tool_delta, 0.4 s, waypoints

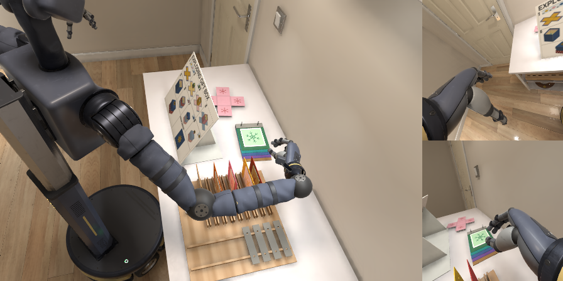R 284 816 637, -45 62 64, 58 -34 74, 14, tips 15 32 124, 24 61 126, 6 62 125, -10 40 66, -21 39 60. L -501 660 1096, 0 100 0, -66 0 -75, 96, tips 15 12 123, 21 -106 124, 4 -106 125, -13 -107 122, -28 -104 102. Base. Camera 1002, 5 78 63, 100 -6 0

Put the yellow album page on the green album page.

R499425429469532529501t500500500i499500500m500500500r500500500l500500500 L500500500 B500500500
